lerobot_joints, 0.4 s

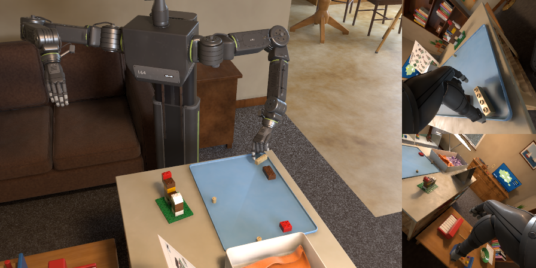R joints 116 75 -97 125 -83 64 -165, 440 -225 361, 0 0 -100, 79 61 0, 81, tips 13 -10 103, 18 89 104, 3 90 105, -11 90 102, -24 88 86. L joints 87 137 -135 121 112 -19 -84, 161 455 50, 10 17 -98, -86 51 -1, 52, tips 13 5 105, 12 -82 105, 5 -36 62, -8 -33 55, -18 -32 50. Torso joints 770. Base. Camera 1500 554 1054, -80 -21 -57, -26 96 1
{"right_j1.pos": 115.7, "right_j2.pos": 74.8, "right_j3.pos": -97.4, "right_j4.pos": 125.0, "right_j5.pos": -83.5, "right_j6.pos": 64.4, "right_j7.pos": -165.0, "right_grip.pos": 100, "right_thumb_x.pos": 12.5, "right_thumb_y.pos": -10.3, "right_thumb_z.pos": 103.3, "right_index_x.pos": 17.7, "right_index_y.pos": 89.0, "right_index_z.pos": 104.3, "right_middle_x.pos": 3.3, "right_middle_y.pos": 89.5, "right_middle_z.pos": 105.3, "right_ring_x.pos": -10.5, "right_ring_y.pos": 89.9, "right_ring_z.pos": 102.2, "right_little_x.pos": -23.7, "right_little_y.pos": 87.9, "right_little_z.pos": 85.7, "left_j1.pos": 86.6, "left_j2.pos": 137.2, "left_j3.pos": -135.2, "left_j4.pos": 121.1, "left_j5.pos": 111.9, "left_j6.pos": -18.9, "left_j7.pos": -83.8, "left_grip.pos": 65, "left_thumb_x.pos": 12.6, "left_thumb_y.pos": 5.3, "left_thumb_z.pos": 104.5, "left_index_x.pos": 12.4, "left_index_y.pos": -82.4, "left_index_z.pos": 104.9, "left_middle_x.pos": 5.3, "left_middle_y.pos": -36.5, "left_middle_z.pos": 62.1, "left_ring_x.pos": -7.8, "left_ring_y.pos": -33.3, "left_ring_z.pos": 55.1, "left_little_x.pos": -18.0, "left_little_y.pos": -32.4, "left_little_z.pos": 50.4, "t1.pos": 769.6, "forward.pos": 0.0, "left.pos": 0.0, "turn_left.pos": 0.0}

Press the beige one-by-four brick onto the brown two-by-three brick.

{"right_j1.pos": 115.7, "right_j2.pos": 74.8, "right_j3.pos": -97.4, "right_j4.pos": 125.0, "right_j5.pos": -83.5, "right_j6.pos": 64.4, "right_j7.pos": -165.0, "right_grip.pos": 100, "right_thumb_x.pos": 12.5, "right_thumb_y.pos": -10.3, "right_thumb_z.pos": 103.3, "right_index_x.pos": 17.8, "right_index_y.pos": 89.0, "right_index_z.pos": 104.3, "right_middle_x.pos": 3.3, "right_middle_y.pos": 89.5, "right_middle_z.pos": 105.3, "right_ring_x.pos": -10.6, "right_ring_y.pos": 89.9, "right_ring_z.pos": 102.2, "right_little_x.pos": -23.7, "right_little_y.pos": 87.8, "right_little_z.pos": 85.8, "left_j1.pos": 88.3, "left_j2.pos": 137.8, "left_j3.pos": -136.7, "left_j4.pos": 119.9, "left_j5.pos": 112.3, "left_j6.pos": -19.6, "left_j7.pos": -85.6, "left_grip.pos": 63, "left_thumb_x.pos": 12.5, "left_thumb_y.pos": 4.8, "left_thumb_z.pos": 104.6, "left_index_x.pos": 12.4, "left_index_y.pos": -82.5, "left_index_z.pos": 104.9, "left_middle_x.pos": 5.3, "left_middle_y.pos": -36.5, "left_middle_z.pos": 62.2, "left_ring_x.pos": -7.9, "left_ring_y.pos": -33.4, "left_ring_z.pos": 54.6, "left_little_x.pos": -17.2, "left_little_y.pos": -32.1, "left_little_z.pos": 49.6, "t1.pos": 769.5, "forward.pos": 0.1, "left.pos": 0.0, "turn_left.pos": 0.0}
